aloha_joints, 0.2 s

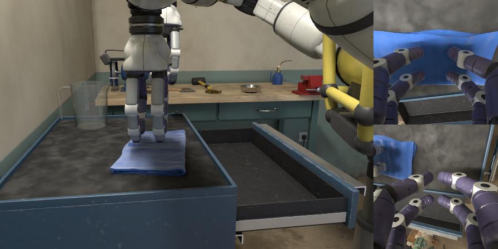R joints 124 36 -107 96 128 -80 126, 664 -166 1121, -4 28 -96, 32 -91 -28, 8, tips 29 -16 234, 29 17 235, -29 17 234, -29 -17 234. L joints 118 27 -106 101 -66 84 -12, 635 125 1017, -1 0 -100, 15 -99 -1, 50, tips 29 37 234, 29 -38 234, -29 -38 234, -29 38 235. Torso joints 565. Camera 404 945 1242, 16 -96 -24, -99 -16 0
[2.060, 0.464, -1.846, 1.765, -1.146, 1.459, -0.209, 0.25, 0.029, 0.037, 0.234, 0.029, -0.038, 0.234, -0.029, -0.038, 0.234, -0.029, 0.038, 0.235, 2.164, 0.634, -1.869, 1.668, 2.239, -1.390, 2.193, 0.04, 0.029, -0.016, 0.234, 0.029, 0.017, 0.235, -0.029, 0.017, 0.234, -0.029, -0.017, 0.234, 0.565]

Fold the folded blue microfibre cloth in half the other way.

[2.039, 0.471, -1.854, 1.784, -1.174, 1.431, -0.199, 0.25, 0.029, 0.037, 0.234, 0.029, -0.038, 0.234, -0.029, -0.038, 0.234, -0.029, 0.038, 0.235, 2.164, 0.634, -1.869, 1.667, 2.239, -1.390, 2.193, 0.04, 0.029, -0.016, 0.234, 0.029, 0.017, 0.234, -0.029, 0.017, 0.234, -0.029, -0.017, 0.234, 0.565]
